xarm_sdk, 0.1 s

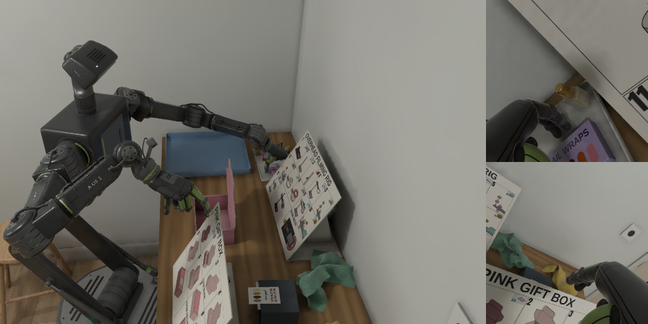R 452 -298 332, 21 0 -98, 98 0 21, 96, tips 15 -12 123, 23 106 124, 6 106 125, -10 40 66, -21 39 60. L 612 409 22, -8 16 -98, -90 -44 0, 73, tips 15 -3 124, 23 -91 126, 6 -90 125, -10 -40 66, -22 -39 60. Base. Camera 784 -1213 1142, -16 81 -56, 98 21 3
right.set_servo_cartesian([452.5, -298.4, 332.4, 167.9, 0.0, 90.2])
right.set_gripper_position(850)
right.move_thumb(15.1, -12.3, 123.0)
right.move_index(23.3, 105.6, 124.3)
right.move_middle(6.1, 106.2, 125.3)
right.move_ring(-9.7, 39.8, 66.4)
right.move_little(-21.0, 38.8, 59.8)
left.set_servo_cartesian([612.3, 408.5, 21.7, 180.0, 10.3, -63.8])
left.set_gripper_position(642)
left.move_thumb(14.9, -3.0, 124.1)
left.move_index(23.5, -90.8, 125.5)
left.move_middle(6.0, -90.3, 125.0)
left.move_ring(-10.0, -40.1, 66.2)
left.move_little(-21.7, -38.9, 59.8)
base.move(0.0, 0.0, 0.0)

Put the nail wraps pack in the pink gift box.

right.set_servo_cartesian([452.6, -298.4, 332.4, 167.9, 0.1, 90.2])
right.move_thumb(14.9, -11.9, 123.1)
right.move_index(22.6, 105.6, 124.2)
right.move_middle(5.4, 106.2, 125.3)
right.move_ring(-9.7, 39.9, 66.4)
right.move_little(-21.3, 38.7, 60.2)
left.set_servo_cartesian([612.3, 408.6, 22.2, 180.0, 10.3, -63.7])
left.set_gripper_position(517)
left.move_thumb(14.9, -13.1, 124.1)
left.move_index(23.5, -82.8, 125.5)
left.move_middle(6.0, -81.3, 125.0)
left.move_ring(-10.3, -40.2, 66.4)
left.move_little(-21.5, -38.9, 59.9)
base.move(0.1, 0.0, 0.0)
